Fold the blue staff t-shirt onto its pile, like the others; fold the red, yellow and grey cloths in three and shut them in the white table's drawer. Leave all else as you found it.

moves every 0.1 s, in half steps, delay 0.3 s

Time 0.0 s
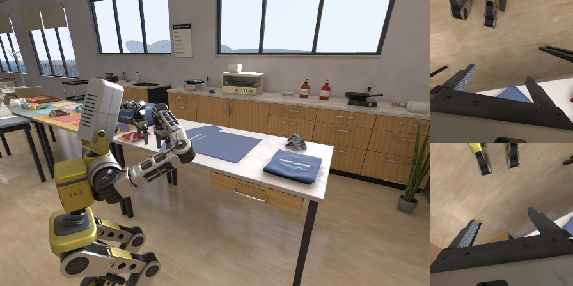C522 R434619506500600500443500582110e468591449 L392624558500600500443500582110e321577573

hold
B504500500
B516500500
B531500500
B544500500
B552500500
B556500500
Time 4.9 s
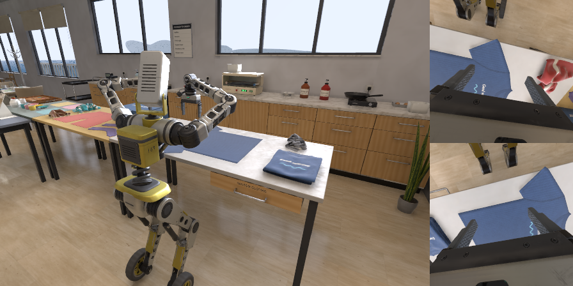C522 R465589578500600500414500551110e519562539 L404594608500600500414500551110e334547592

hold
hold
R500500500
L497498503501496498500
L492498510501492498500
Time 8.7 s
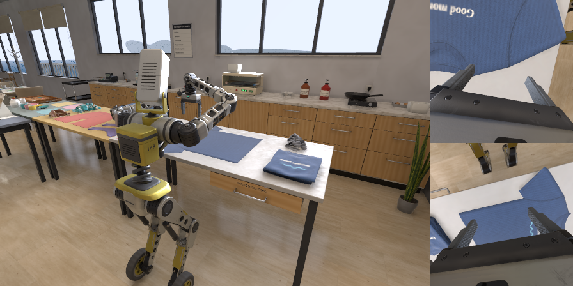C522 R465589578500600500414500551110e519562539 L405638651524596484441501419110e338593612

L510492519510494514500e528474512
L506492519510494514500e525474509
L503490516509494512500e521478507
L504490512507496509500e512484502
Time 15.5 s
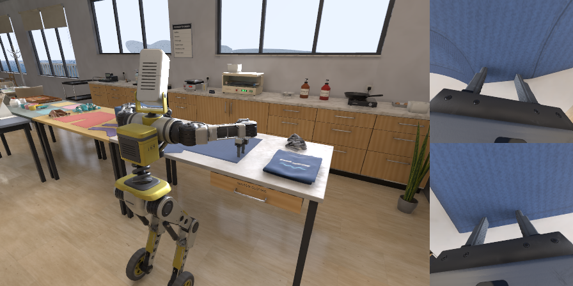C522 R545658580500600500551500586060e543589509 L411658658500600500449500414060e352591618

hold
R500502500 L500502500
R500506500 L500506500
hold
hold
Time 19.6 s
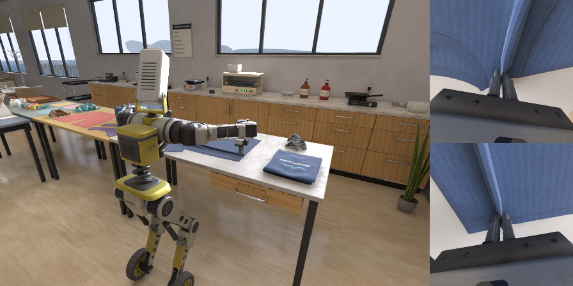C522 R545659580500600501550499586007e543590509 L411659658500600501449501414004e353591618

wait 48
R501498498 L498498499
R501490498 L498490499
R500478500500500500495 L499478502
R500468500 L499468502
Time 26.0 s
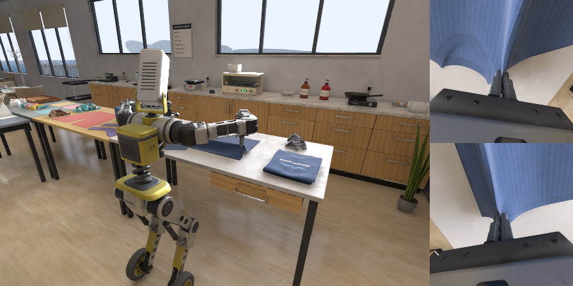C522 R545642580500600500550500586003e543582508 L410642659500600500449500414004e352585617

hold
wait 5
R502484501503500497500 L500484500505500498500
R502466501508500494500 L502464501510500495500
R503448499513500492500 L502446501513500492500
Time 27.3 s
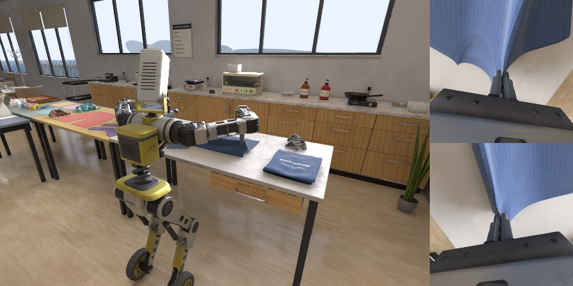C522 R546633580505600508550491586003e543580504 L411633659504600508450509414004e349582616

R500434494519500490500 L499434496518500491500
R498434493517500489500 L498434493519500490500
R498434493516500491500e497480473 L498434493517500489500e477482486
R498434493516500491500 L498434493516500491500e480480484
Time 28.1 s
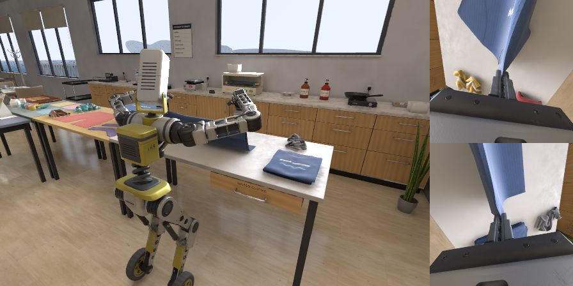C522 R545604578519593533547462580003e543572491 L411604657519593533453538420004e338575610

R495438485517500489500 L496436486517500489500
R493436485517500489500 L493436485516500491500
R491436482516500491500 L491436482516500491500
R491436478516500491500 L488436479518500491500
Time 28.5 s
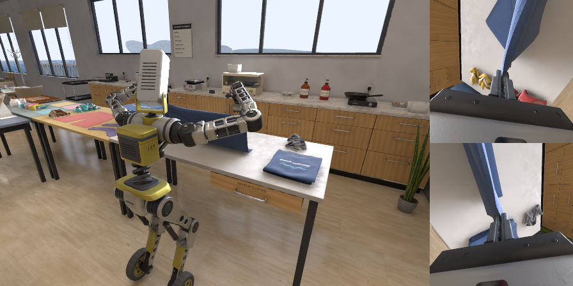C522 R544589575526586545543448574003e543571486 L410589654526586544457552426004e335573607

R490436475518500491500 L487436476518500491500
R488438474518500491500e494490470 L488438474517500489500
R486438474516500491500 L488438473517500489500
R485438471517500489500 L485440471516500491500
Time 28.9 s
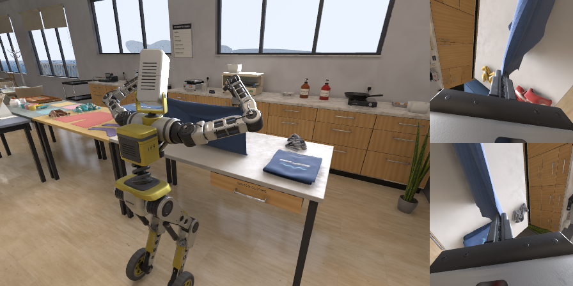C522 R542575571532577555539436567003e542569481 L408575650532577555461564434004e332572605

R485440469517502489500 L483440471518500491500
R486442468516500491500 L484442467518500491500
R484444467518500491500 L484444467516500491500e486490485
R484446467518500491500 L484446467516500491500
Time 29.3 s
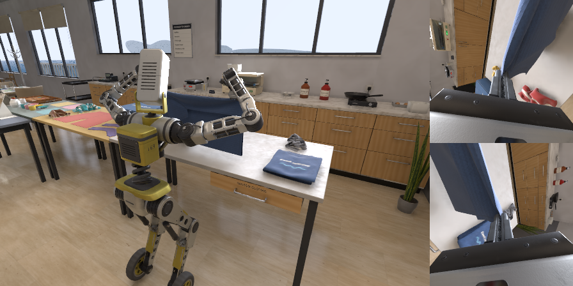C522 R539561565538567564533425558003e541567476 L405561644537567564466574442004e329570602

R482448466517500489500 L482446466517500489500
R481448464514500490500 L482446466516500491500
R482446462516500491500 L481446464516500491500
R480444459516500491500 L480446459516500491500
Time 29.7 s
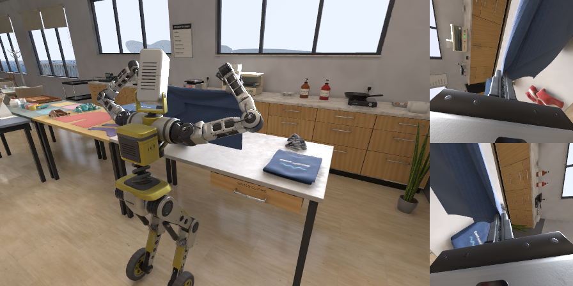C522 R535549557542555572528416547003e540567472 L401549636542555572472583452004e326568599

R479446457516502491500 L477446456516500491500
R475448455516500491500 L475448455515500493500
R474454453515500493500 L476454453515500493500
R474462453515500493500 L474462453516500491500
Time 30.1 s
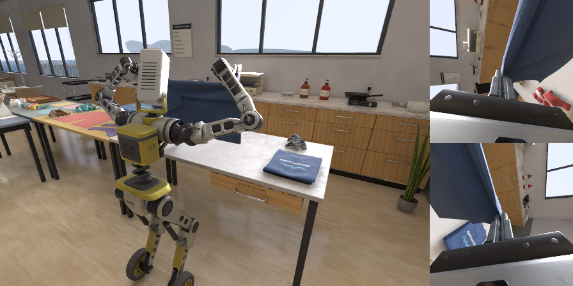C522 R531537548545543578521410537003e538566468 L396537627546543578478590463004e325567597

R474472453514500490500 L472472452514500490500
R473484450512500491500e492508474 L471484450512500491500e481504481
R472496448510500495500 L471496450510500495500
R473504450508500496500 L470504451508498496500
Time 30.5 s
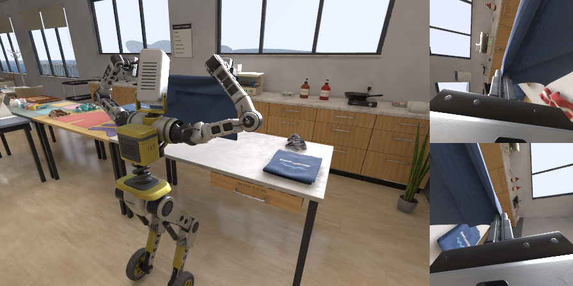C522 R525527538548530582516405526003e537565466 L391527617548530582484595474004e323565595

R475510457505500498500 L475510457505500498500
R480510467 L480510466503500497500
R485508476503500499500 L485508476503500499500
R492506487 L492504487
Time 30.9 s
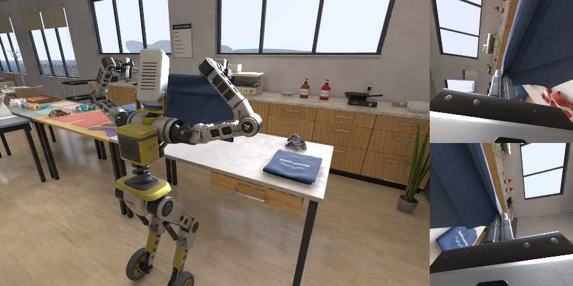C522 R519527527549522584511403519003e536568460 L384527606549523584488597481004e319567591

R499502496
hold
hold
hold
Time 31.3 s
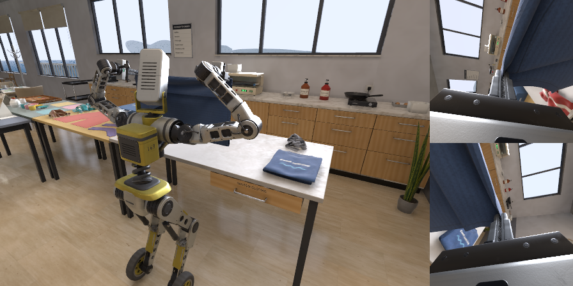C522 R516529522549521585511402518003e535569458 L381528601549521584489598482004e318568590

hold
hold
hold
L500500500
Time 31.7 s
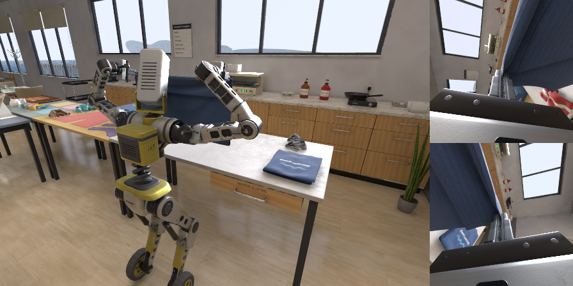C522 R516528522549521585511402518003e535569458 L381528601549521584489598482004e318568590

hold
hold
hold
hold
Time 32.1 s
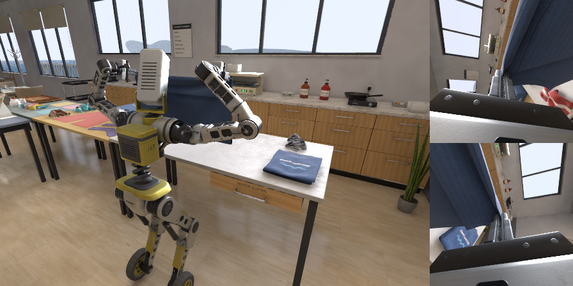C522 R516528522549521585511402518003e535569458 L382528601549521584489598482004e318568590

hold
hold
hold
hold
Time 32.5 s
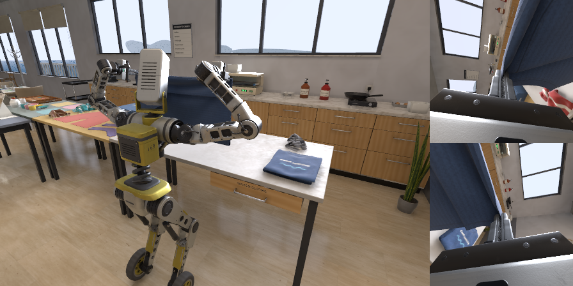C522 R516528522549521585511402518003e535569458 L382528601549521584489598482004e318568590

hold
hold
hold
hold
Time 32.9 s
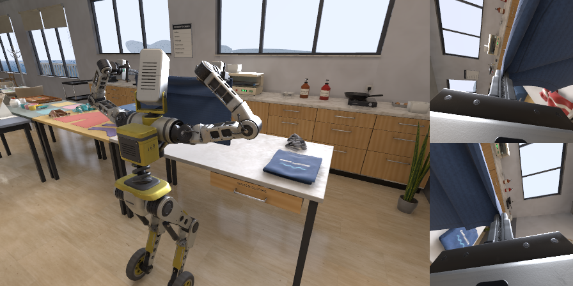C522 R516528522549521585511402518003e535569458 L382528601549521584489598482004e318568590

hold
hold
hold
hold
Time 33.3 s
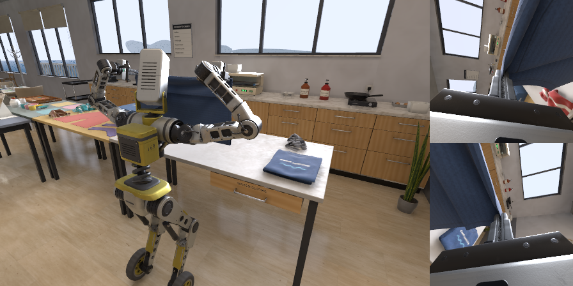C522 R516528522549521585511402518003e535569458 L382528601549521584489598482004e318568590

hold
hold
hold
R500514500497500501500 L499514502497500501500
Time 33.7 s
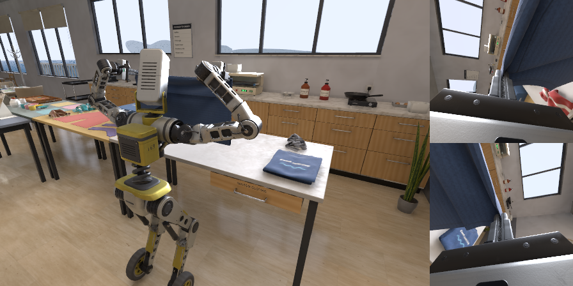C522 R516528522549521585511402518003e535569458 L382528601549521584489598482004e318568590

R502530501495500502500 L501530503495500502500
R503544503490502505500 L501544504490500505500
R505554504487502508500 L501554504487500506500
R503558503487500508500 L501558504487500508500
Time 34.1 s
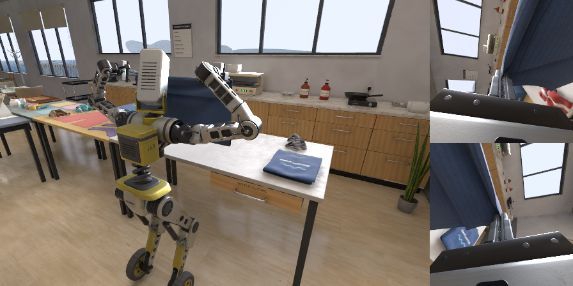C522 R516531522549523584511403520003e535570458 L382531602549523584488597480004e318569590

R504558501487500508500 L501558504487500508500
R504558501487500508500 L501558504487500508500
R505558504487500506500 L499558504487500508500
R503554503489500507500 L501554504489500507500
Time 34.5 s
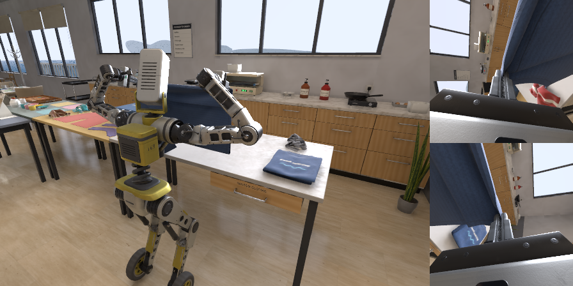C522 R517543523548533581517406528003e536575456 L382542603548533581483594471004e315575589

R504548501489500507500 L501546504490498505500
R502536501490500505500 L499536504492498506500
R502526501492500504500 L499526502494500504500
L500514500
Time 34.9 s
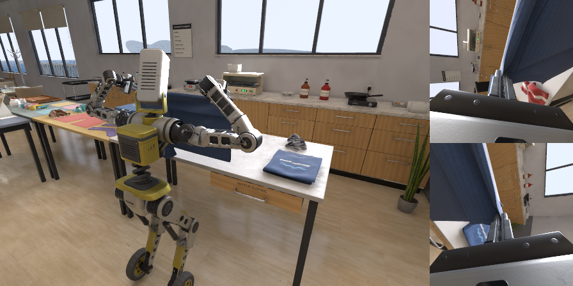C522 R518555524546543578522410537003e535582453 L382555604546543578478590463004e312581586

L500504500497500501500
R500500500
hold
hold
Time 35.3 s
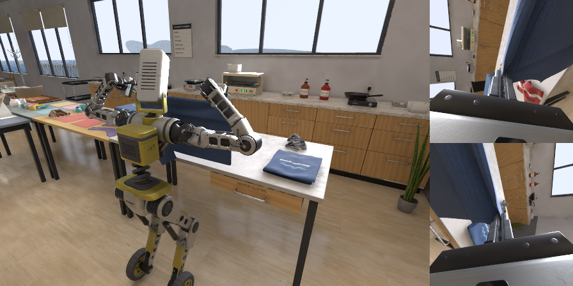C522 R518560524545547576524412541003e534584452 L382560604544547576476588460004e311584585

B508500500
B523500500
B538500501
B549500502
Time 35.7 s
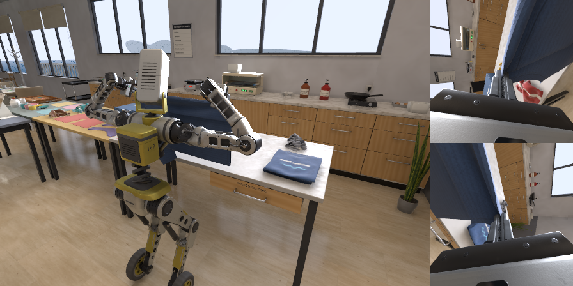C522 R518560524545547576524412541003e535584452 L382560604544547576476588459004e311584585

B554500502
R502500501 B553500501
B547500501
B536500501
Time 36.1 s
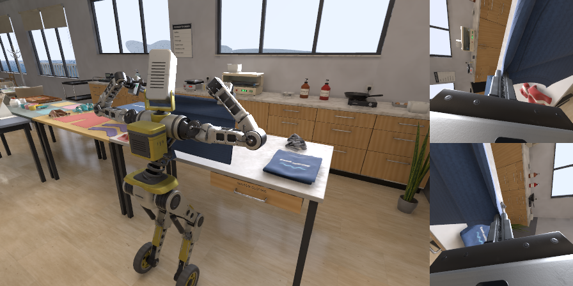C522 R527560540544547576523412541003e542584465 L391560619544547576476588459004e319584598

L497498497 B521500501
hold
hold
hold
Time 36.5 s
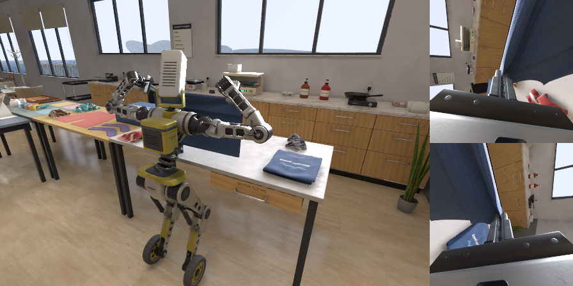C522 R537560557544547576523412541003e553584483 L401560636544548576476588459003e329584615

hold
hold
hold
hold
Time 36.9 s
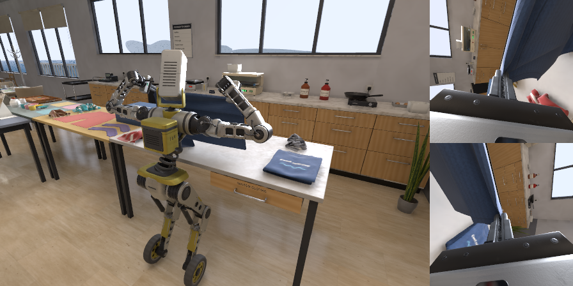C522 R537560557544547577523412541003e554585485 L400559636544547576476588459003e330584617

L500500500
R500500500
hold
hold
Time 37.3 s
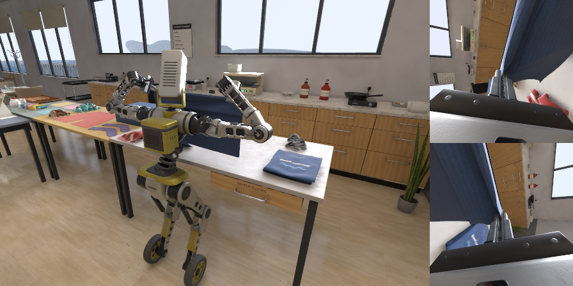C522 R537560557544547577523412541003e554585485 L400560636544547576476588459003e330584617

hold
hold
hold
hold
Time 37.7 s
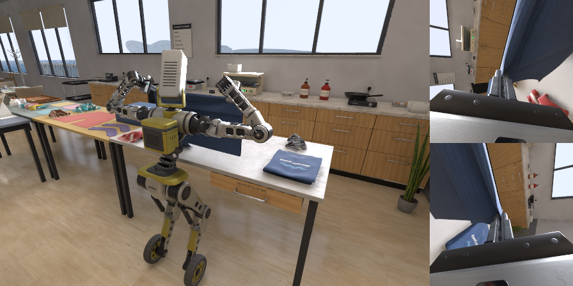C522 R537560557544547577523412541003e554584485 L401560636544547576476588459003e330584617

hold
hold
hold
hold
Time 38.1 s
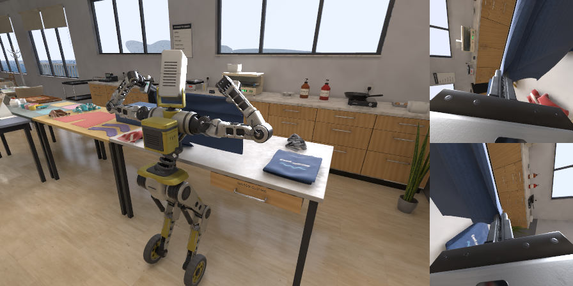C522 R537560557544547577523412541003e554584485 L401560636544547576476588459003e330584617

hold
hold
hold
hold
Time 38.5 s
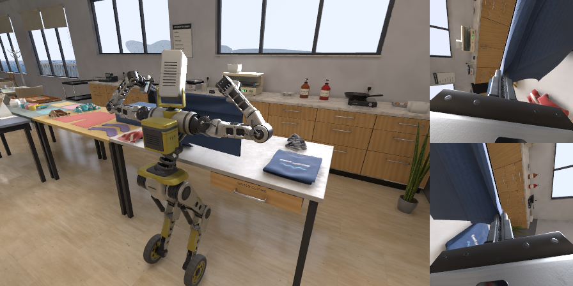C522 R537560557544547577523412541003e554584485 L401560636544547576476588459003e330584617

hold
hold
hold
hold
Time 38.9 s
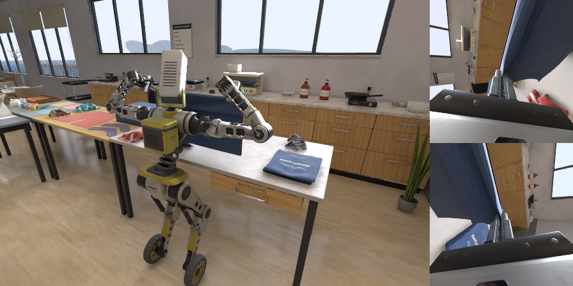C522 R537560557544547577523412541003e554584485 L401560636544547576476588459003e330584617

hold
hold
hold
R506508508497500501500 L505508510497500501500
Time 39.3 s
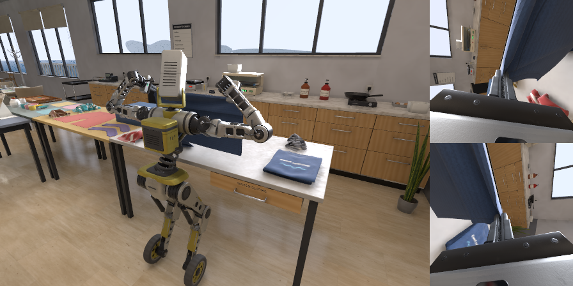C522 R537560557544547577523412541003e554584485 L401560636544547576476588459003e330584617

R512516519492500504500 L512516521494500504500
R519524530490500505500 L520526534490500505500
R523530538489502507500 L524532540487500506500
R525534538487502508500 L523534542487500506500
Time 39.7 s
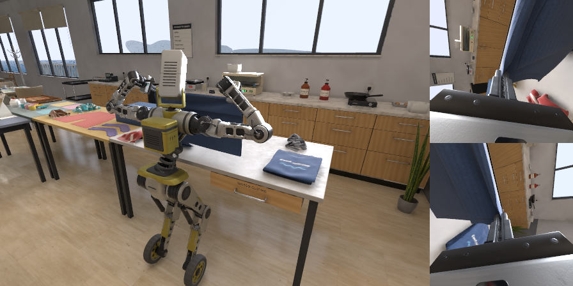C522 R538561558544549576524413542003e554585485 L401561637543549576475587458003e330584617

R525534538487500508500 L523534542489502507500
R523534538487500506500 L523534542488502509500
R523536538487502506500 L522534540487500508500
R522536540487502508500 L522536540487500508500
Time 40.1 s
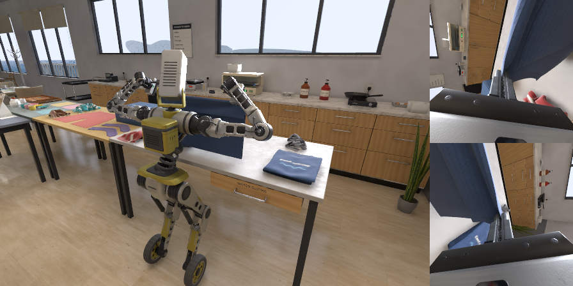C522 R543568567541558570529419550003e555584486 L407568646541558570471582450003e331584618

R522536540487500508500 L524538540487500508500
R523536538487500508500 L521536541487500508500
R523538538487500508500 L522536540487500508500
R523538538487500508500 L523538538487498508500
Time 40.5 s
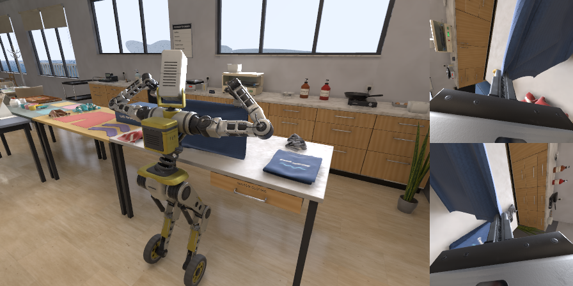C522 R548576576538567564534426558003e557582490 L412576655538567564466574442003e333582621

R523536538487500508500 L522538540487500508500
R523538538485500507500 L520538539487500508500
R522538540485500507500 L521538537487500508500
R523538538487500508500e508486532 L521538537487500508500e524488521
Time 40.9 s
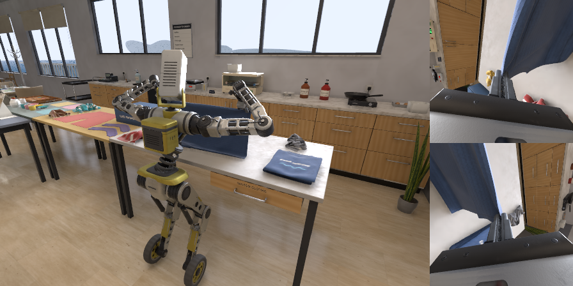C522 R553584584533576556539435565003e559580495 L417584664533576556462565435003e337580626

R523540536487500508500 L521538537487500508500
R522538535487500506500 L521538537487500508500
R521540537487500506500 L521540537485500507500
R521540537487500506500 L519540536487500506500
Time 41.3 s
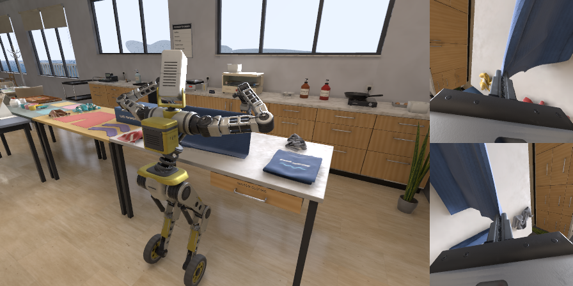C522 R558593593527584547542445572003e561577503 L422593673528583547457555428003e342578631

R520540534489500507500 L520540534492500506500
R520540534492500506500 L520540534492500506500
R522540535492500504500 L520540534492498506500
R522540535492502504500 L520542534492498506500
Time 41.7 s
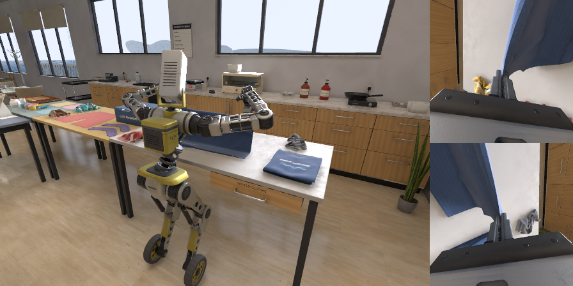C522 R563602601523589539545455577003e563576511 L427602681523589539455545423003e349577637

R520542534492500506500 L520542534492500506500
R520544534492500506500 L520542534492500506500
R520544533490500503500 L520544534492500506500
R520542533490500503500e497500539 L520544534492500504500
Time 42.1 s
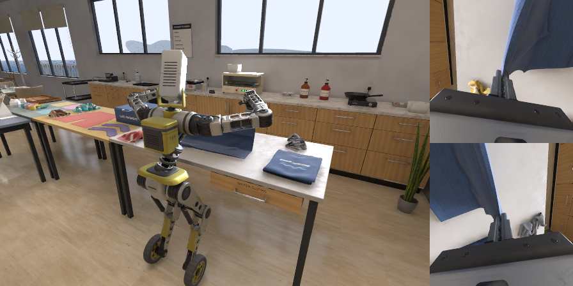C522 R567612609519593533547462580003e563577520 L432612688519593533453538420003e356578642

R518542532492500506500 L518542534492500504500e536504517
R518542532492500506500 L518544532492500506500e539502516
R520546533492500504500 L518544532492500506500
R520546533492500504500 L518544534492500504500
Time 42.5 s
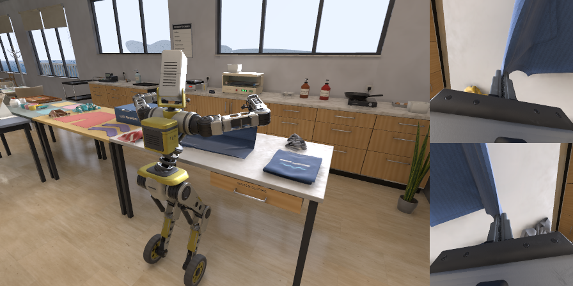C522 R572621616515595526548470582003e563578529 L436622696516595526452530418003e364580646

R518544532495500502500 L518544532495500502500
R517544531496500501500 L518546532497500503500
R518546532495500502500 L518546532497500503500
R518546532 L518546532497500503500
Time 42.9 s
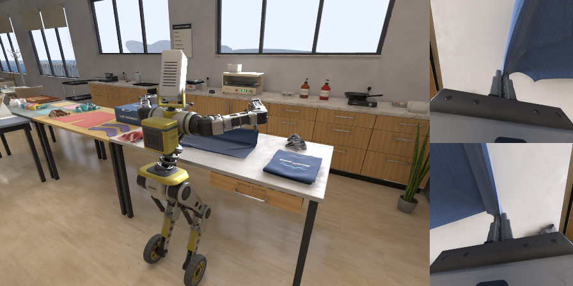C522 R576632624511597520549477584003e562580540 L440631704512597520451524416003e374581650

R517546529497500501500 L517546531497500503500
R518548527496500501500 L515546529497500503500
R517548529496500501500 L516548527497500503500
R514546526497500501500 L515546524
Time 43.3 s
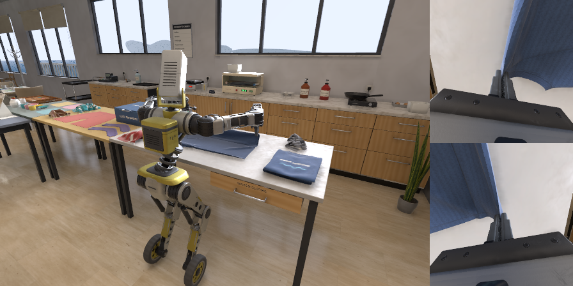C522 R580642631510598518549480585003e559584550 L445642711510598517451520415003e384585652

R512540519 L512542521
R508532513 L507532515
R505522510 L505522510
R502512505 L502512505
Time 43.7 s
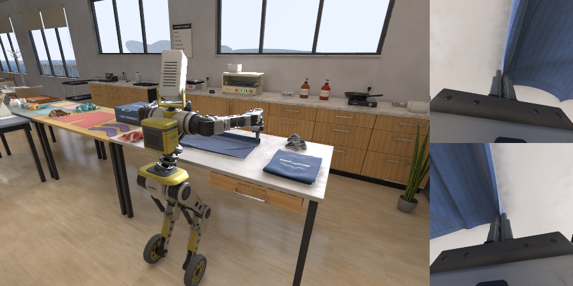C522 R584653637508599515550483585003e554590561 L448652716509598515450517415003e396591653

R502504501
hold
hold
hold
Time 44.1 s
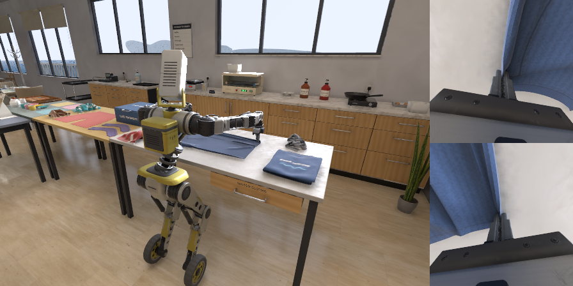C522 R585657639509598515550482585003e551593565 L449657718509598515450518415003e401594653

R500500500500500500514 L500500500500500500515
R500500500500500500509 L500500500500500500508
hold
hold
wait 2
